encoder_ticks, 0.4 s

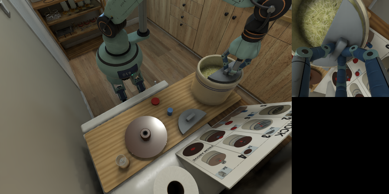R joints -32 37 62 -4 74 28, 518 316 211, 0 0 -100, 100 9 0, 9, tips 0 -19 145, 6 7 141, -6 7 141. Torso joints 278. Base. Camera 732 -158 647, -52 20 -83, 46 88 -8
1687,2467,2757,2000,2895,2363,9,0,-19,145,6,7,141,-6,7,141,278,0,0,2048

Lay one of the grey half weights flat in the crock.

1689,2477,2790,2000,2852,2364,0,0,-2,136,-6,-4,132,6,-4,132,279,0,0,2048
